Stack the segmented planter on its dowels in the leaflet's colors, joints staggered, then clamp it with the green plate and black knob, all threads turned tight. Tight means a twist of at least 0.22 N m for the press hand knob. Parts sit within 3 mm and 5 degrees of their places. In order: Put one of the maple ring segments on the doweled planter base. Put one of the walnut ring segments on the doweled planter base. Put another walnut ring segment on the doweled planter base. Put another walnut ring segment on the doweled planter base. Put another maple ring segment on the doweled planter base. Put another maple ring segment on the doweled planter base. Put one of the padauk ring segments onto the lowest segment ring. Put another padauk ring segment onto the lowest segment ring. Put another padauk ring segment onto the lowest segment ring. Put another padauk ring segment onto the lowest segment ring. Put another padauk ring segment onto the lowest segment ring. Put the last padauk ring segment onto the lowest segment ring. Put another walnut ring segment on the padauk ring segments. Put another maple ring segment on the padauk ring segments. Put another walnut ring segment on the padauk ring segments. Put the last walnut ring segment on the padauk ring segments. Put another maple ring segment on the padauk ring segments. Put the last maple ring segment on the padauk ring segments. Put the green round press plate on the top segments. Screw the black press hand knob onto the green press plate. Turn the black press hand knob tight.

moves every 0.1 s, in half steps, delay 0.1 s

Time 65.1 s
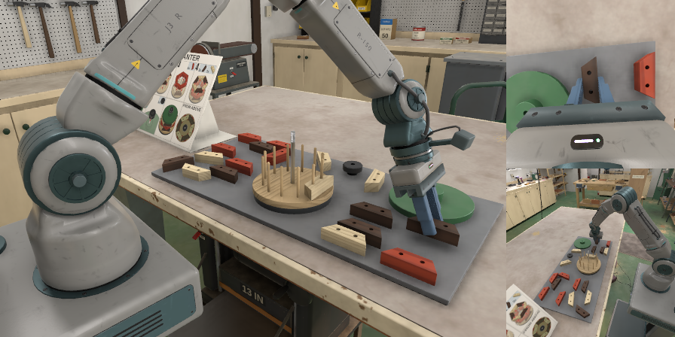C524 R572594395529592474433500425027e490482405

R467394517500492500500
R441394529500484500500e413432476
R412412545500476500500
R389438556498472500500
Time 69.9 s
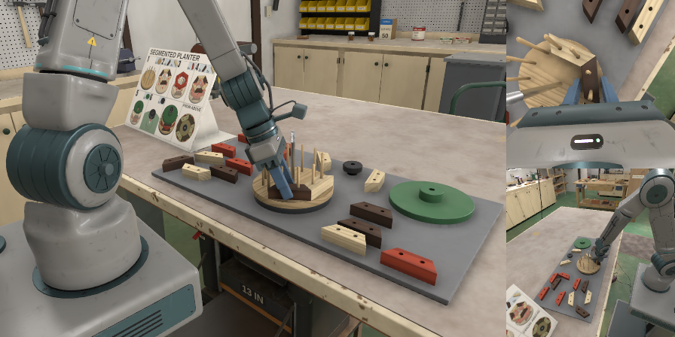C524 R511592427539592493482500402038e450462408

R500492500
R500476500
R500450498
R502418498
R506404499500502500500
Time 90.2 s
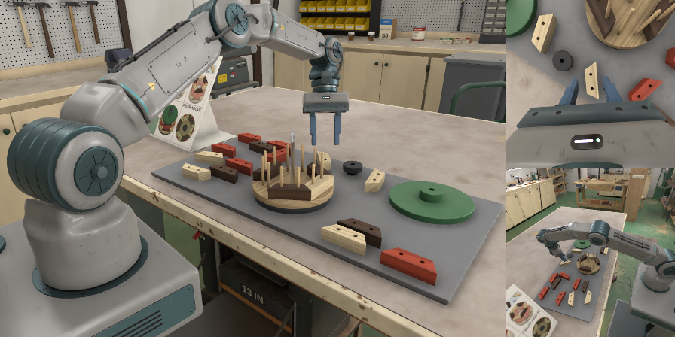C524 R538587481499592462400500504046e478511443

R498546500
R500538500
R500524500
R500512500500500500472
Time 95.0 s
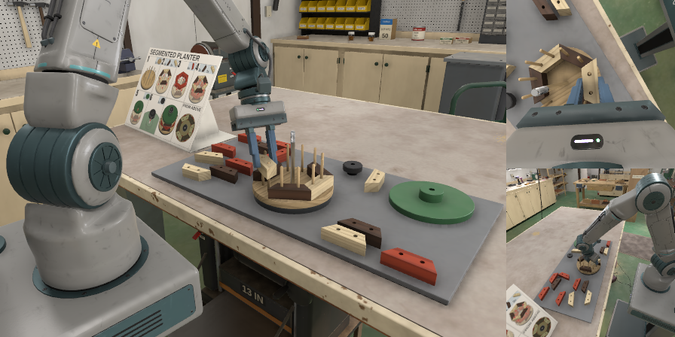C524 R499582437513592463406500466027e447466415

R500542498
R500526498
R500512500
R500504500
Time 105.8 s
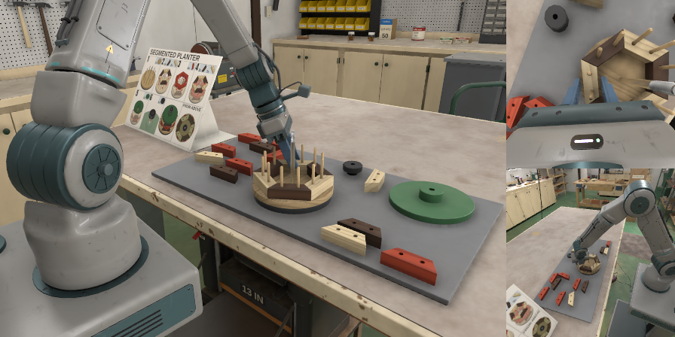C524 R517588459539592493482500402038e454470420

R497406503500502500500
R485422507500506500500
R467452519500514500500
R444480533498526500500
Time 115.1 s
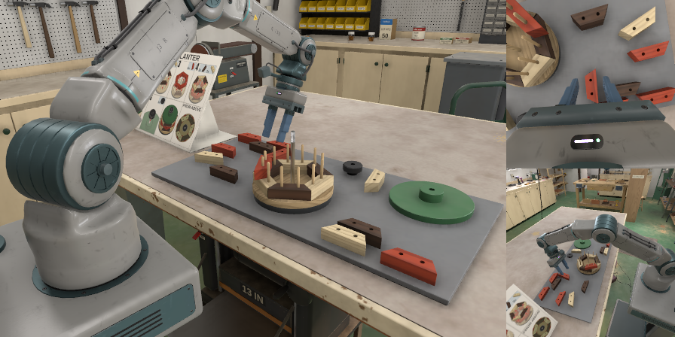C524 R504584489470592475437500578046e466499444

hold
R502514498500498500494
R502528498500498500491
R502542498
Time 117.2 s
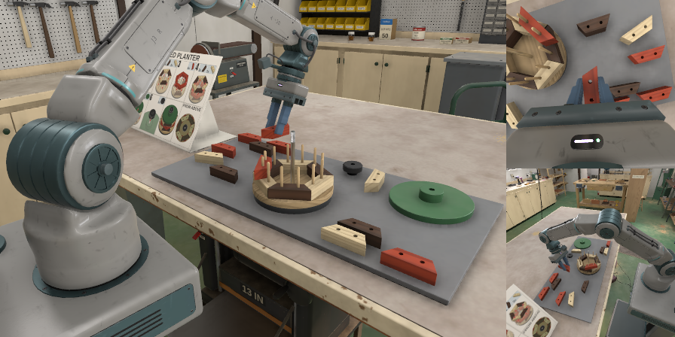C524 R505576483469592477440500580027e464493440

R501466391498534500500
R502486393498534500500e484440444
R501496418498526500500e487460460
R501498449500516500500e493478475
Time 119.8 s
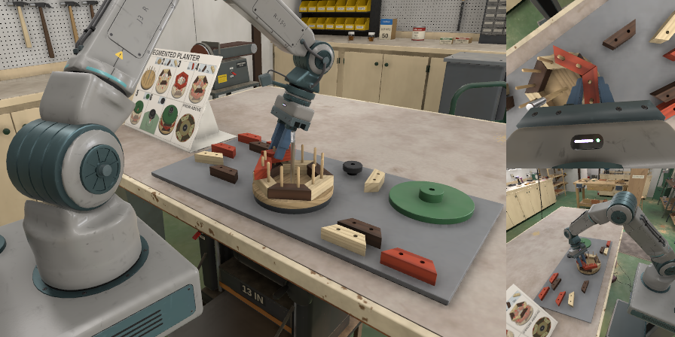C524 R505584457463592487466500594027e463480428

hold
R500502500
hold
hold
R500500500
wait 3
R500500500500500500511
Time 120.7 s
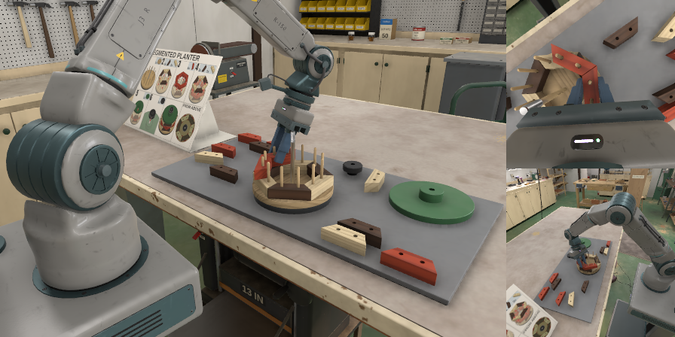C524 R505585457463592487466500594027e463481429

hold
hold
hold
R500490500
R500464500
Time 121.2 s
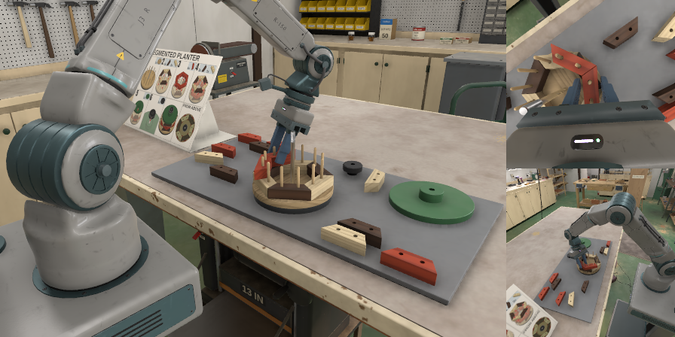C524 R505585457463592487466500594038e463481429

R500440502
R501430504500502500500
R504442518500510500500
R507468543500526500500
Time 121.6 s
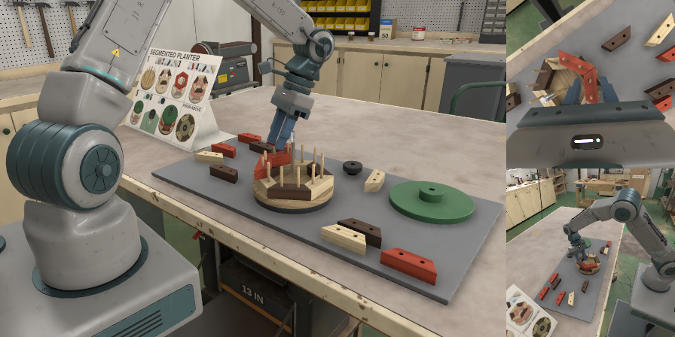C524 R505575457463592487467500594038e461476425

R511492571498544500500
R517502601498560500500
R522506620500572500504
R521518628500578500500
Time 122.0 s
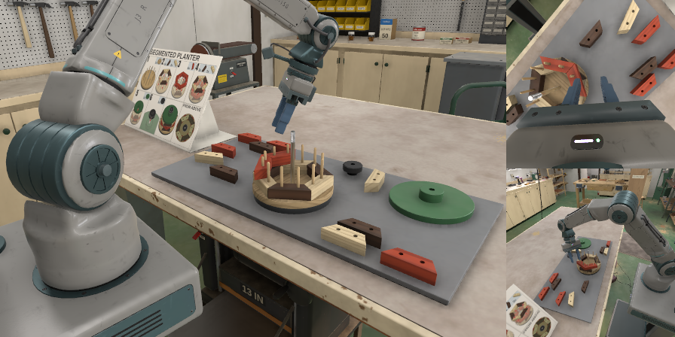C524 R507571471461592498495501600038e463480429

R521534628500578500504
R520550621502574500500e505560550
R517554601502564500500
R513544571502544500500
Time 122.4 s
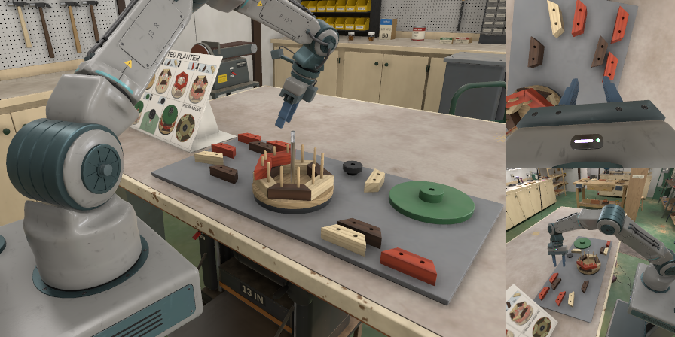C524 R512577497465592518548501588046e465492439

R509530541502526500500
R506516517502512500500
R501508504
hold
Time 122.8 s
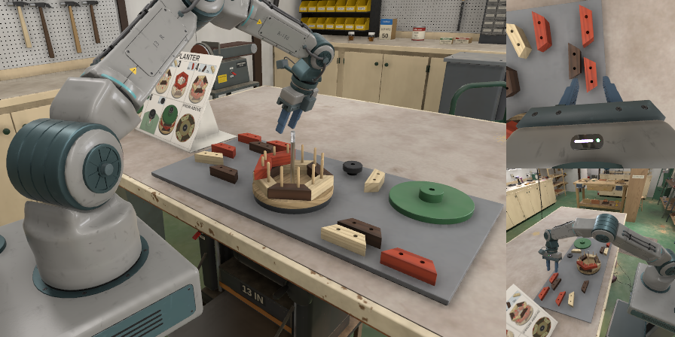C524 R514584508470592525566501575046e466499443

hold
hold
R500514498500500500495
R497530497500500498493
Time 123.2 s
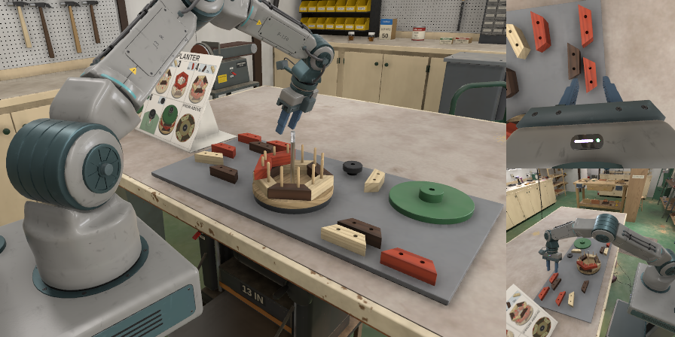C524 R514584507470592526567500575046e466498443

R497544495
R497550497
R501548496500498500500
R502540498
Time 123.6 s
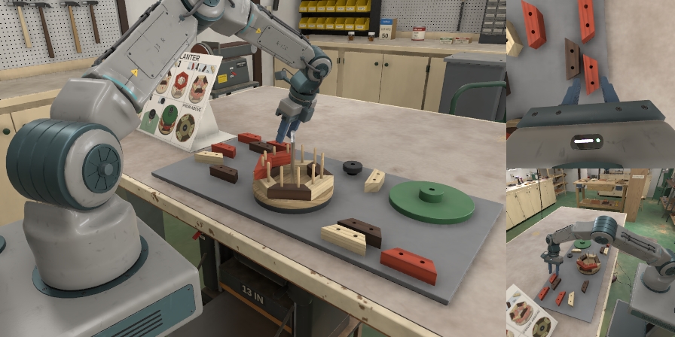C524 R513592507471592526566500575039e466501445

R500526500
R498512500502500500479
R500504500
hold
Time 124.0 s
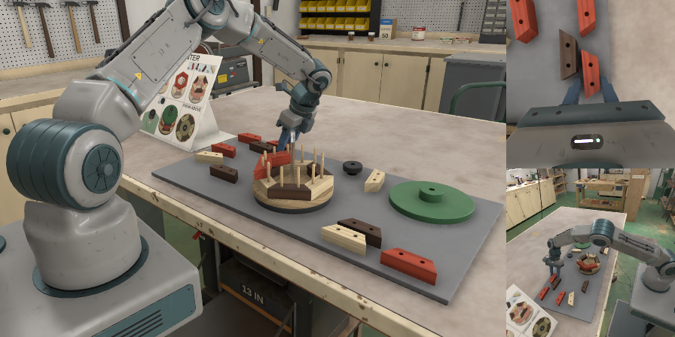C524 R514598507471592526566500575027e468504445

R500500500
R500498500
R500486500
R500470500
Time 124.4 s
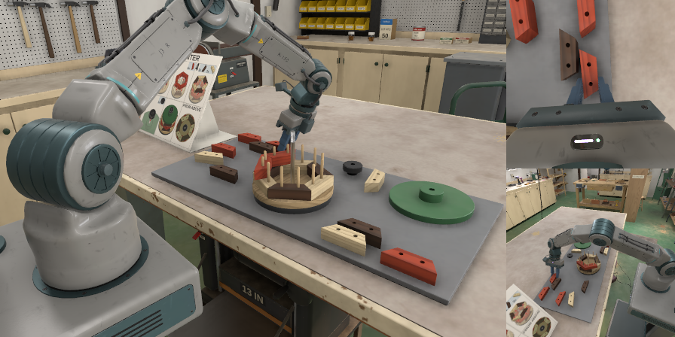C524 R513598507471592526566500575027e468504445

R500440500
R500414498e485464485
R503392485500494500500e485454477
R505386464498486500500e491448467
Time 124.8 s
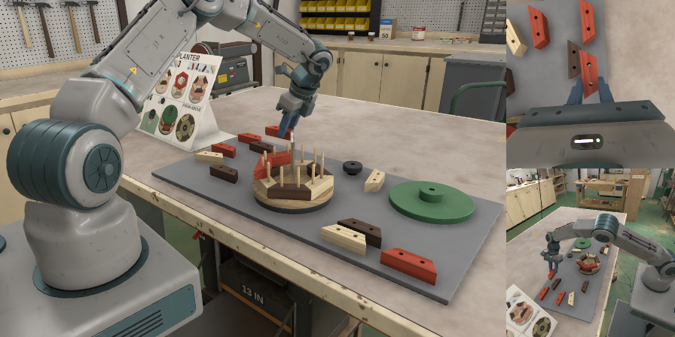C524 R513584506471592526566499576027e465498443

R511386428500472500500e498440453
R515394397500460502500
R516418374500450502500
R517444361498446500500
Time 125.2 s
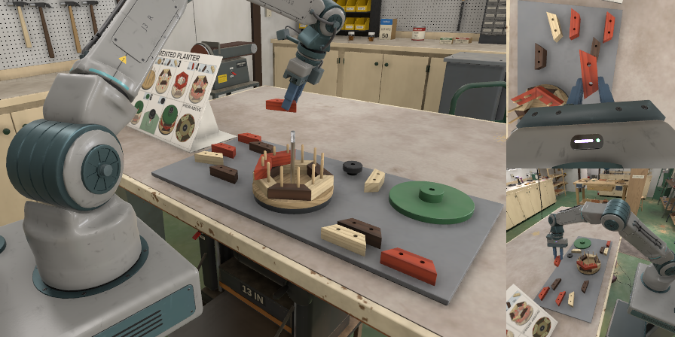C524 R515561490466592519547499588027e464486434

R519472357498444500500
R518490355498442500500
R518500355498442502500
R519504359498444502500
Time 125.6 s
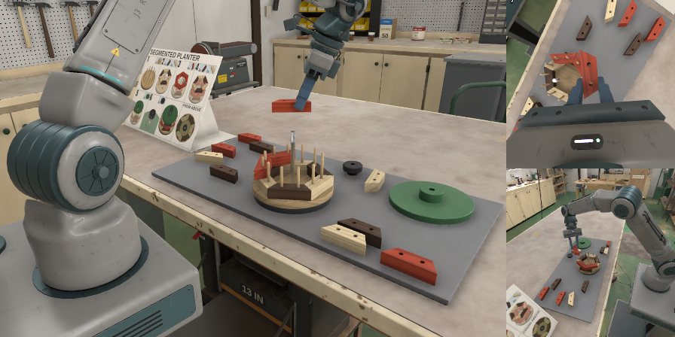C524 R519556460462592504509499600027e466476422

R517518368500448500500e505480468
R515534380500452500500
R510550412498464500500
R507558445498476500500
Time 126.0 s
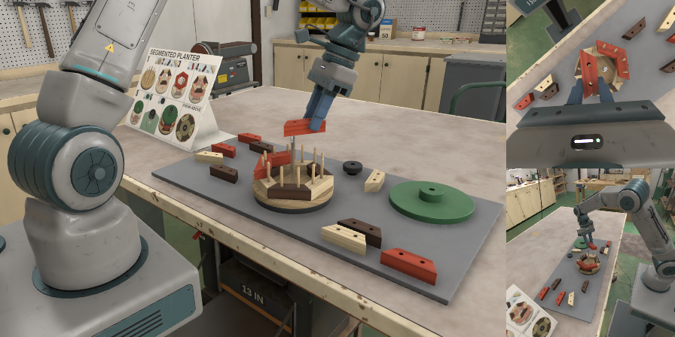C524 R522560434462592491474499596027e467472414

R504550472
R502534491
R500522498
R500514500
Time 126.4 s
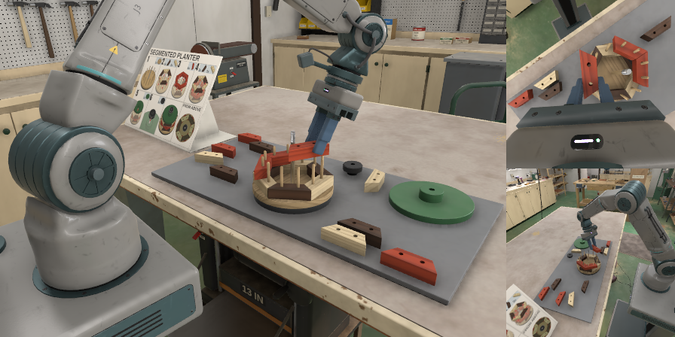C524 R522570429463592487467500594027e470473415

R500510500
R500506500
R500504500
R500502500
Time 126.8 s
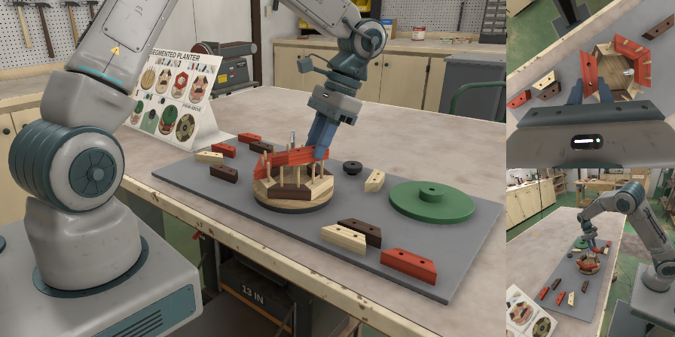C524 R522572429463592487467500594027e470474415

R500502500
hold
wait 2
R500502500
R502504502
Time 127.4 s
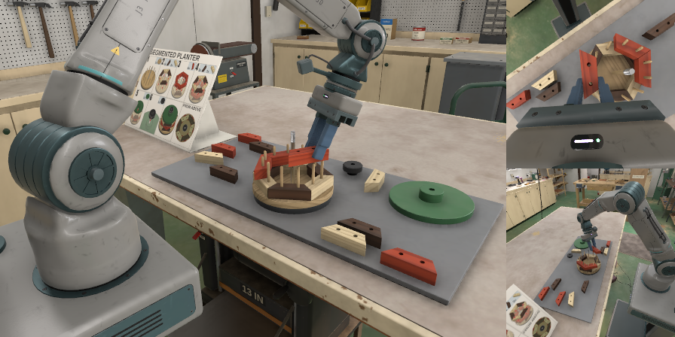C524 R522572429463592487467500594027e470474416

R502508502
R500510500
R500516500
R500520500
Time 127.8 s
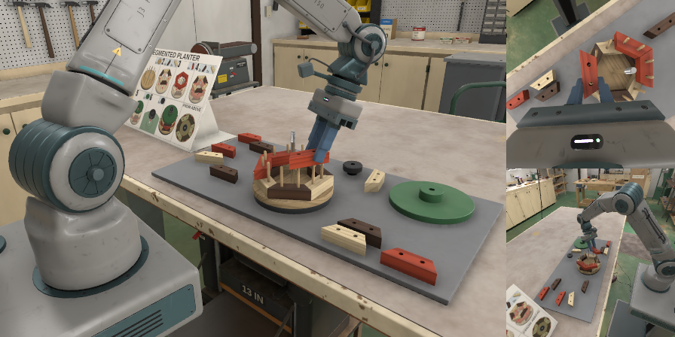C524 R522574429463592487467500594027e471475416

R500532500
R500542500
R500544500
R500538500
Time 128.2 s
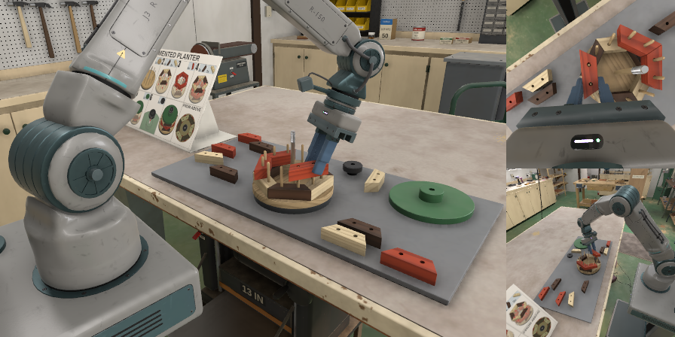C524 R522581429463592487467500594027e473477418

R500526500
R500512500
R500504500
hold
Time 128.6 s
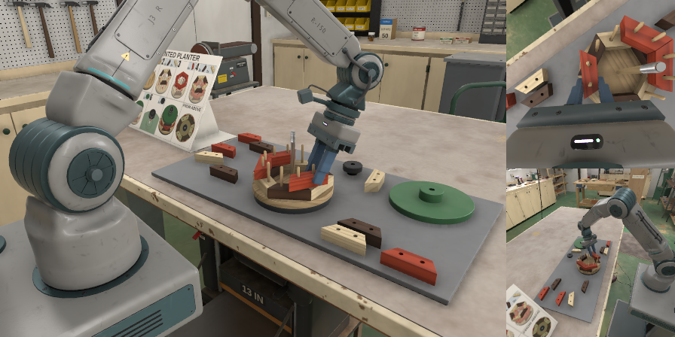C524 R523586429463592487467500594027e475480420

hold
R500500500
hold
hold
hold
R500500500500500500511
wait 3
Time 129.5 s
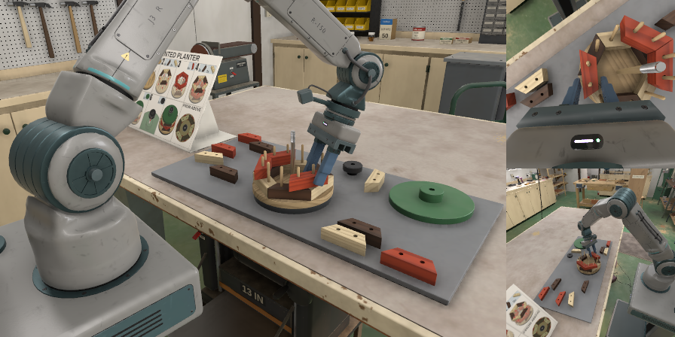C524 R523586429463592487467500594038e475480420

R500490500
R500464498
R500440498
R500430500
R503440495500502500500
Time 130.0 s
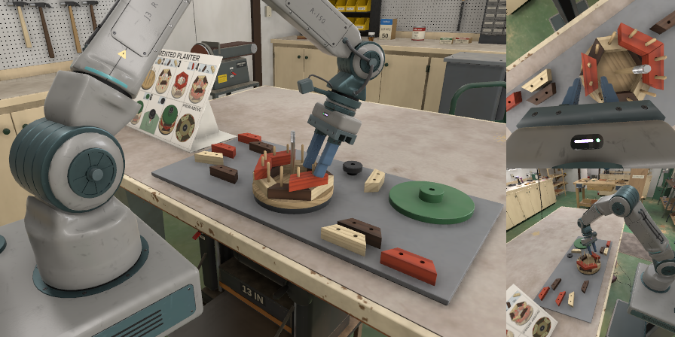C524 R522579429463592487467500594038e473477417

R511468483500510500500
R522490460500522500500
R541500432500540500500
R556500408500554500500
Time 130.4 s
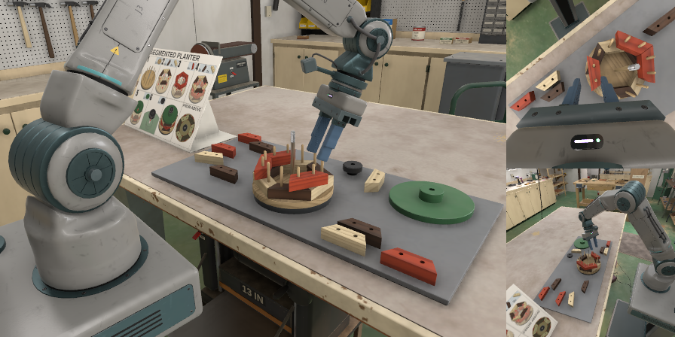C524 R525571425463592490474500597038e472474413

R566502390500564500500
R571506383498568500504e560520463
R573514380498570500500e565528461
R572526386500568500504e571536458
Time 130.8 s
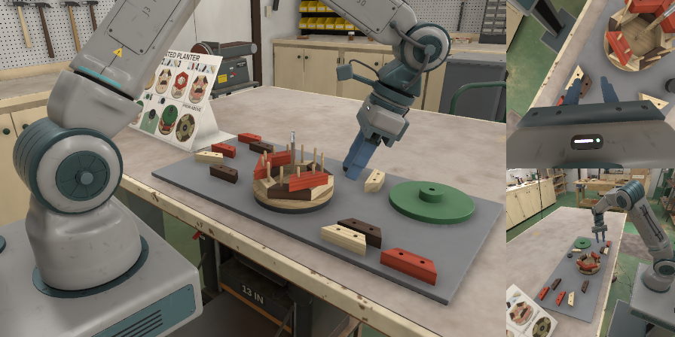C524 R537572403462592507518500598042e483476405

R565544392500562500500
R554552409500552500500
R538544437500538498500
R523528464500522498500
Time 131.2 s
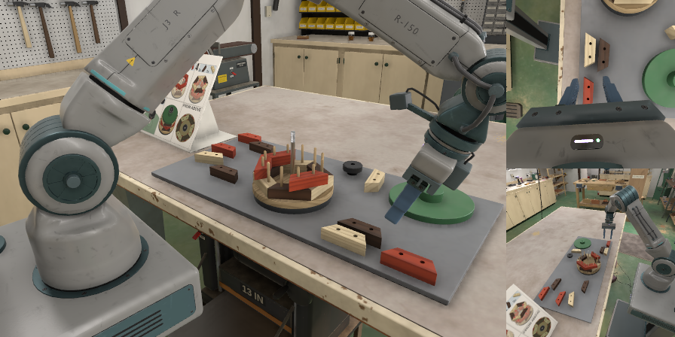C524 R551580380468592523559500581046e497484396

R509514486
R502508498500502500500
hold
hold
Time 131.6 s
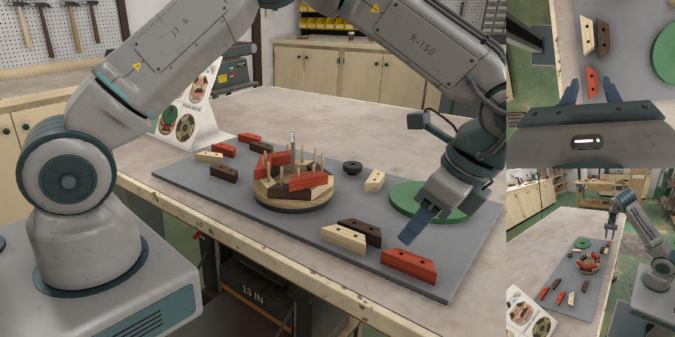C524 R554584376471592526567500574046e501487393

hold
R503514497
R505530497500498500500
R505546497
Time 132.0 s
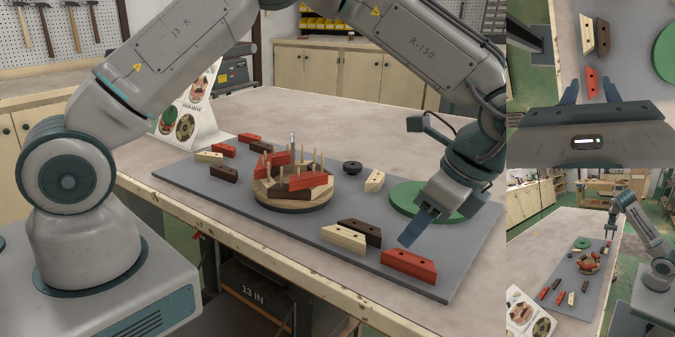C524 R554586375471592526567500574046e501488393

R503552497500498498500
R502548498
R500540500
R500526500
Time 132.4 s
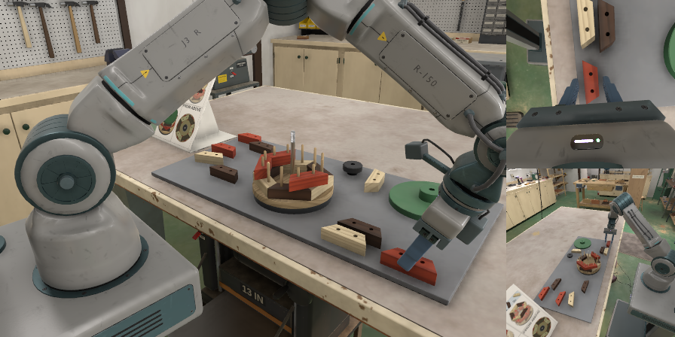C524 R554596375471592526566500575046e505493393

R500516500500500500472
hold
hold
hold
